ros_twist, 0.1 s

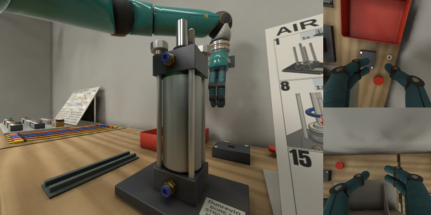R 574 -278 265, 34 0 -94, 1 -100 1, 33, tips 0 -26 145, 12 24 146, -12 24 146. L 580 121 145, -1 0 -100, 100 7 -1, 33, tips 0 26 146, 12 -25 146, -12 -24 147. Base. Head 34 0. Camera 169 51 128, 82 57 0, 57 -82 0

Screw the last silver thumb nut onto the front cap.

right_twist: {linear: {x: 0.000, y: 0.000, z: 0.000}, angular: {x: 0.00, y: 0.00, z: 0.00}}
right_gripper: {position: 0.033}
right_thumb: {thumb_x: 0.000, thumb_y: 0.000, thumb_z: 0.000}
right_index: {index_x: 0.000, index_y: 0.000, index_z: 0.000}
right_middle: {middle_x: 0.000, middle_y: 0.000, middle_z: 0.000}
left_twist: {linear: {x: 0.077, y: -0.018, z: -0.091}, angular: {x: 0.05, y: -0.04, z: 1.00}}
left_gripper: {position: 0.033}
left_thumb: {thumb_x: 0.000, thumb_y: 0.000, thumb_z: 0.000}
left_index: {index_x: 0.000, index_y: 0.000, index_z: 0.000}
left_middle: {middle_x: 0.000, middle_y: 0.000, middle_z: 0.000}
cmd_vel: {linear: {x: 0.000, y: 0.000}, angular: {z: 0.00}}
head: {pan: 0.00, tilt: 0.00}
